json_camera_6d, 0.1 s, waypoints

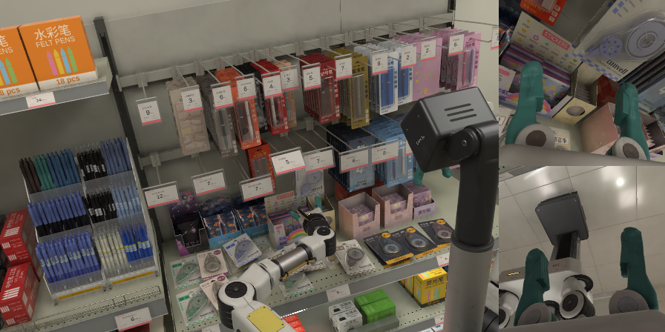R 479 28 1163, 13 89 44, 95 -23 18, 72. L 176 130 1379, -14 -40 91, 86 -51 -9, 72. Camera 963, -13 -88 -45
{"right": {"position": [0.479, 0.028, 1.163], "rotation": [-0.267, -0.400, 0.876, 0.955, -0.234, 0.184], "gripper": 0.072}, "left": {"position": [0.176, 0.130, 1.379], "rotation": [-0.497, -0.763, -0.414, 0.857, -0.508, -0.092], "gripper": 0.072}}

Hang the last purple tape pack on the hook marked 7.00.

{"right": {"position": [0.479, 0.028, 1.163], "rotation": [-0.267, -0.402, 0.876, 0.954, -0.235, 0.184], "gripper": 0.072}, "left": {"position": [0.166, 0.139, 1.379], "rotation": [-0.655, -0.670, -0.350, 0.746, -0.648, -0.155], "gripper": 0.072}}
